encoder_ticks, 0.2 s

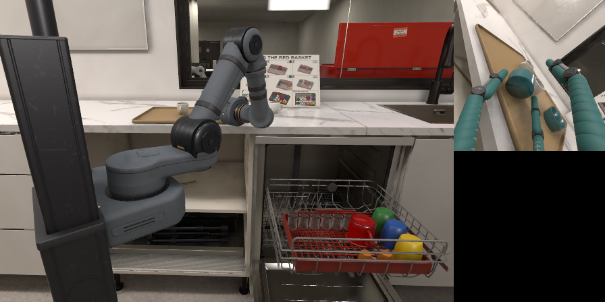R joints 10 -20 31 133 59 107 -108, 447 319 768, -13 99 -2, 0 2 100, 96. Torso joints 590. Base. Camera -113 -624 958, 55 77 -33, 81 -58 0
2157,1817,2402,3560,2716,3265,819,96,590,0,0,2048

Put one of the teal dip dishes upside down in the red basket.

2145,1815,2409,3565,2733,3257,809,96,590,0,0,2048
